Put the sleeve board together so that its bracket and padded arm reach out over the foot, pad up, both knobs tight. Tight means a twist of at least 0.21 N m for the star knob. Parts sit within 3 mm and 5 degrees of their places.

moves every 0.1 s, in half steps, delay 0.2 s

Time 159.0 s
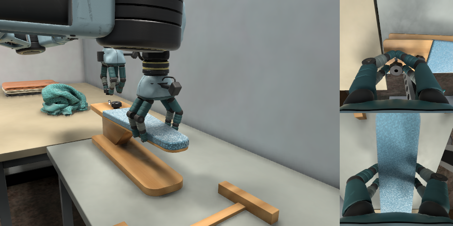C515 R493553403500600500416500446063t519462631i519540632m481543632r481458631e491492326 L456540472500600500552500415000t519503630i519492631m481478631r481522631e382501487

L498516498
hold
hold
hold
hold
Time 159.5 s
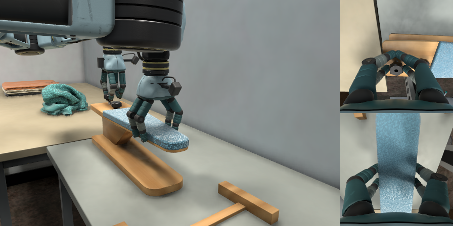C515 R493553403500600500416500446063t519462631i519540632m481543632r481458631e491492326 L455545472499600502552502415000t519503630i519492631m481478631r481522631e382501487

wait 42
L500500498
Rt500520498i500463490m500460490r500540489
L502502496
hold
hold
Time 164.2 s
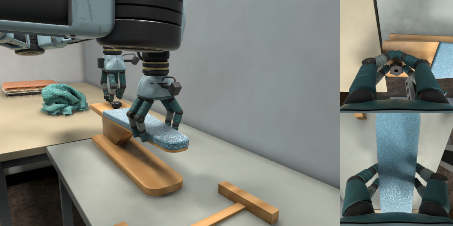C515 R493553403500600500416500446063t519462631i519540631m481543631r481458631e491492326 L456545472499600502552502415000t519503630i519492631m481478631r481522631e382502487

L498500498
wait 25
L500500498
L500502498
L500504498
L498504498
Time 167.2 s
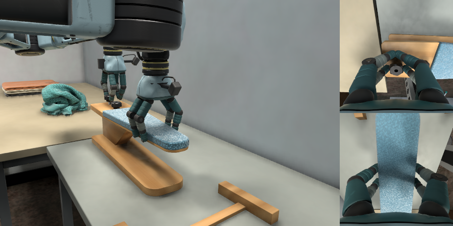C515 R493553403500600500416500446063t519462631i519540631m481543631r481458631e491492326 L456545472499600502552502415000t519503630i519492631m481478631r481522631e382502487

hold
hold
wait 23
L498500498
L500502498t500489494i500517491m500519493r500481493
L498504498t500486492i500522488m500524491r500476490
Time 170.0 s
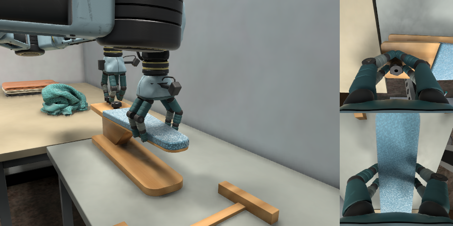C515 R493553403500600500416500446063t519462631i519540631m481543631r481458631e491492326 L456546472499600502552502415000t519503630i519492631m481478631r481522631e382502487

Lt500485492i500522487m500524490r500475490
hold
L498500498t500486492r500476490
Lt500495496i500513493m500517494r500483494
Lt500512500i500495499m500504498r500496498
Lt500519501i500482501m500495500r500505500
Lt500519501i500480501m500494500r500506500
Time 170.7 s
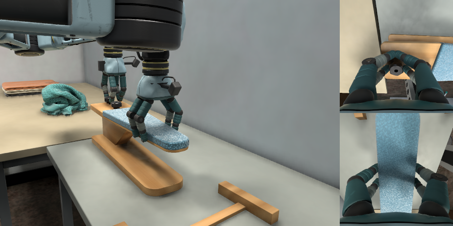C515 R493553403500600500416500446063t519462631i519540631m481543631r481458631e491492326 L456547472499600502552502415000t519503630i519493630m481479631r481521631e382502487

Lt500515501m500494501r500506501
Li500492500r500503500
Lm500499500r500501500
Lt500501500
hold
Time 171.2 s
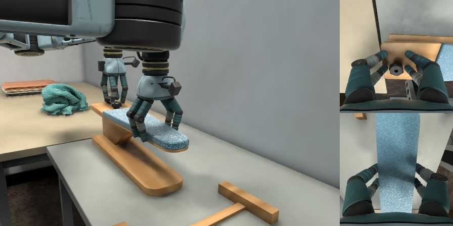C515 R493553403500600500416500446063t519462631i519540631m481543631r481458631e491492326 L456547472499600502552502415036t519526631i519474631m481472631r481527631e382502487

hold
L492494496
L484488491498498498500r500499500
L477482489498486498500t500496499i500506499m500506499r500493499
L477480489496468498500t500497500i500503500m500503500r500497500
L482486491498434498500t500495499i500507499m500507499r500493499
L492492494498402500500t500501500i500499500m500499500r500500501
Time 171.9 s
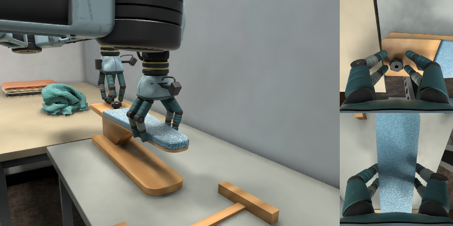C515 R493553403500600500416500446063t519462631i519540631m481543631r481458631e491492326 L453545471500600501556501417034t519525631i519475630m481475630r481524631e380500487

L496496496498380500500t500501501i500499501m500499501r500501501
L498498496498370500500t500501501i500498501m500498501
L498498496500368500500
L498498498500366500500r500501500
L498498498500366500500
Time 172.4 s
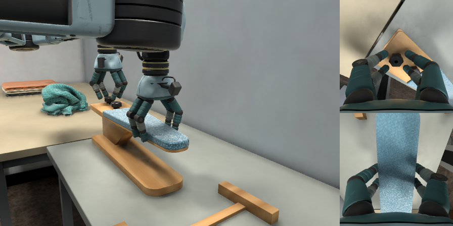C515 R493553403500600500416500446063t519462631i519540631m481543631r481458631e491492326 L452544470501600500597499477033t519525631i519476631m481476631r481523631e378498487

L498498498500366500500
L498498498500368500500
L498498496500368500500
L498500498500368500500
L498500498498366500500
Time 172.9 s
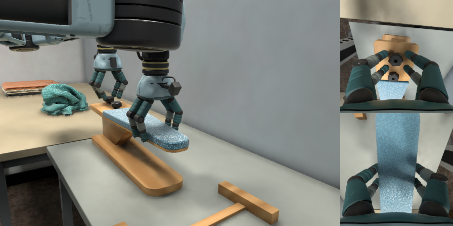C515 R493553403500600500416500446063t519462631i519540631m481543631r481458631e491492326 L452544470501600500574499568032t519524631i519476631m481476631r481524631e378499487

L500498498498366500500
L500498498498372500500t500499500i500501500m500501500r500498500
L500504498500396500500t500495499i500507498m500507498r500493498
L500510498500428500500t500499500i500501500m500501500r500499500
L498514496500460500500t500495499i500507498m500507498r500493498
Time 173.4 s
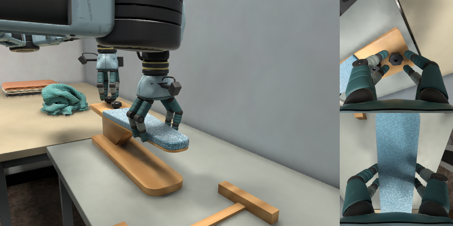C515 R493553403500600500416500446063t519462631i519540631m481543631r481458631e491492326 L452544470500600500487500599031t519524631i519476631m481476631r481523631e378499487

L498514496t500501501i500499501m500499501r500501501
L498510496500494500500
L498504498t500502500r500503501
hold
hold
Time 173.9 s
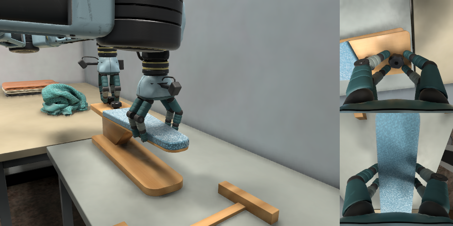C515 R493553403500600500416500446063t519462631i519540631m481543631r481458631e491492326 L452547470500600500463500593026t519522632i519479631m481479631r481521631e378500487

hold
L496498498500486500500
L496498498500468500500
L496498498500450500500
L498498498500442500500
L498498498500454500500
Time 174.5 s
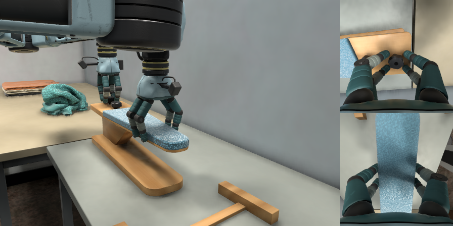C515 R493553403500600500416500446063t519462631i519540631m481543631r481458631e491492326 L452547470500600500454500589027t519522631i519478631m481478631r481522631e377500487

hold
hold
Lt500496500i500505500m500505500r500494500
hold
Lt500496500i500505500m500505500
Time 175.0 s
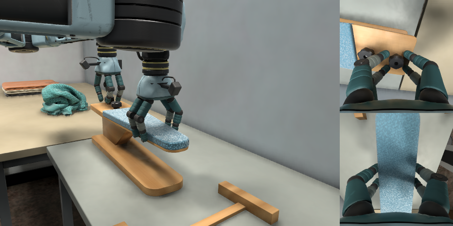C515 R493553403500600500416500446063t519462631i519540631m481543631r481458631e491492326 L452547470500600500434500575027t519522631i519478631m481478631r481522631e377500487

Lt500496500i500505500m500505500r500494500
Lt500496500i500505500m500505500r500494500
Lt500496500i500505500m500505500r500494500
Lt500496501i500501500m500506500r500494500
Lt500496500m500501499r500499499
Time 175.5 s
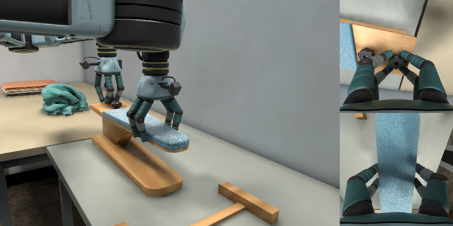C515 R493553403500600500416500446063t519462631i519540631m481543631r481458631e491492326 L452547470500600500434500575014t519515631i519485632m481486631r481513632e377500487

Lt500495498i500510496m500509496r500490496
Lt500490495i500520491m500518491r500481491
L498500496500502500500t500486492i500527486m500525486r500475486
L498500496500512500500t500487493i500525487m500523488r500476487
L496500496500528500500t500486493i500525487r500478488
L496498498500564500500i500524488m500519491r500480489
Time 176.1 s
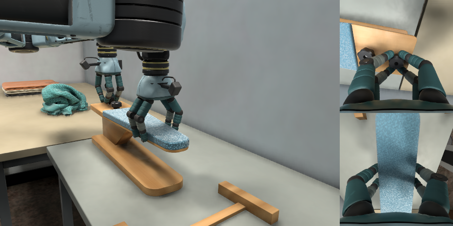C515 R493553403500600500416500446063t519462631i519540631m481543631r481458631e491492326 L452547470500600500434500575008t519512630i519488631m481491629r481508630e377500487

L496498498502600500500m500518491
L496498498502626500500
L496498498502638500500
L494498498500642500500
L494498500500642500500
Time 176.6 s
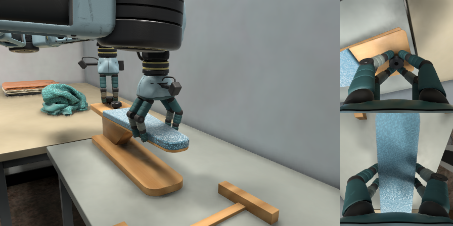C515 R493553403500600500416500446063t519462631i519540631m481543631r481458631e491492326 L452547470500600500487500599007t520511629i519488631m481492629r481507630e378500487

L494498500502642500500
L496498500502640498500
L496498500502640498500
L496498500500640500500
L498498502500642500500
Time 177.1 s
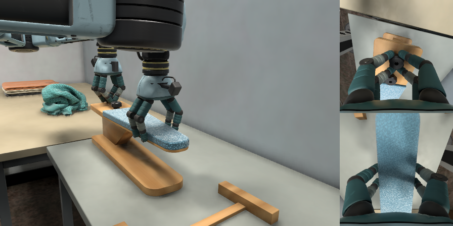C515 R493553403500600501416501446063t519462631i519540631m481543631r481458631e491492326 L452547469500600500578500563007t520511629i519488631m481492629r481507630e377499487

L498498502500642500500
L498498502500642498500
L498498502502640498500t498486494i501524487m501517491r501481490
L498498500502640498500
L500498500500640498500
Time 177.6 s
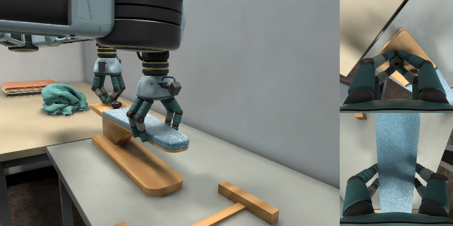C515 R493553403500600500416501446063t519462631i519540631m481543631r481458631e491492326 L452547470500600500594500466007t520511629i519488631m481493629r481507630e377499487

L500498500500642500500
L500498500500642500500i501524487m501517492r501481490
L500498498500642500500
L500498498500640500500
L498498498500640500500i501525487m501517491r501481490
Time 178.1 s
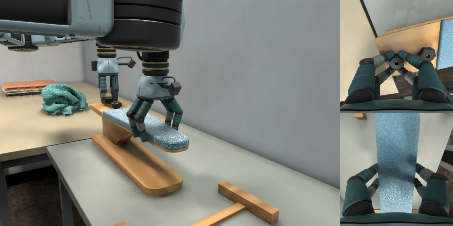C515 R493553403500600500416501446063t519462631i519540631m481543631r481458631e491492326 L452547470500600500520500402007t519512630i519488631m481493630r481508630e377499487

L498498496500640500500i501525487m501517491r501481490
L498498496500640500500i501525487m501517491r501481490
L498498496500640500500i501525487m501517491r501481490
L498498496500640500500i501525487m501517491r501481490
L498500496500632500500i501525487m501517491r501481490
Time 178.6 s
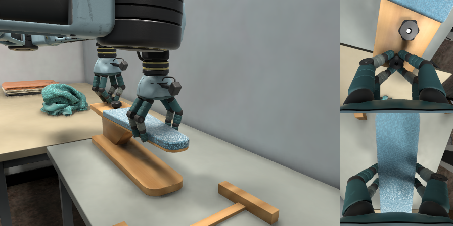C515 R493553403500600500416500446063t519462631i519540631m481543631r481458631e491492326 L452547470500600500427500432007t519512630i519488631m481493630r481507630e377498487

L498500496500594500500i501525487m501517491r501481490
L498500496500552500500i501525487m502517491r501481490
Li501525487m502517491r502481490
Li502525486m502517491r502481490
Li502525486m502517491r502481490
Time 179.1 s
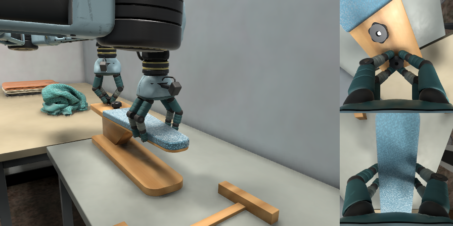C515 R493553403500600500416500446063t519462631i519540631m481543631r481458631e491492326 L452547470501600500400501496007t519511630i519488631m481493630r481507630e377498487

Li502525486m502517491r502481490
L496498496t498488495i502522489m502513493r502484492
Lt498490496i502520491m502511495r502487494
L498496496t499495498i501511496m501506498r501493497
Lt501500500i500501500m500501500r500499500
Lt500502500i500498500m500499500r500502500
Lm500499499
Li500499499m500499499
hold
L496496496t500507500i500494499m500490500r500510500
